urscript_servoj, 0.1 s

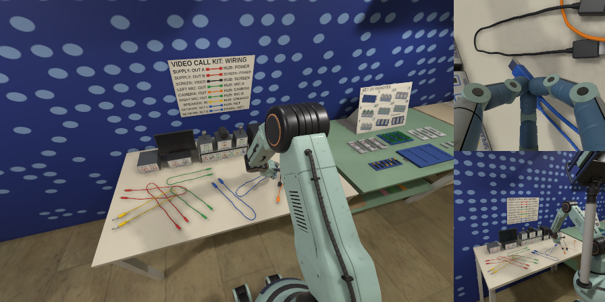R joints 3 41 108 -86 41 -33, 506 -198 60, 21 -68 -70, -21 67 -71, 0, tips 0 -8 145, 7 4 142, -8 3 143. Torso joints 277. Base. Head -14 44. Camera 52 191 731, 70 -17 -69, -24 -97 0
servoj([0.0581, 0.7172, 1.8847, -1.5028, 0.7218, -0.5781])
rq_move(254)
set_thumb([0.000, -0.008, 0.145])
set_index([0.007, 0.004, 0.142])
set_middle([-0.008, 0.003, 0.143])
set_torso([0.277])
set_base([0.000, 0.000, 0.0000])
set_head([-0.2442, 0.7670])

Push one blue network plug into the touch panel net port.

servoj([0.1561, 0.6872, 1.8583, -1.5264, 0.5774, -0.7417])
rq_move(255)
set_thumb([0.000, -0.004, 0.143])
set_index([0.000, 0.002, 0.139])
set_middle([-0.001, 0.002, 0.140])
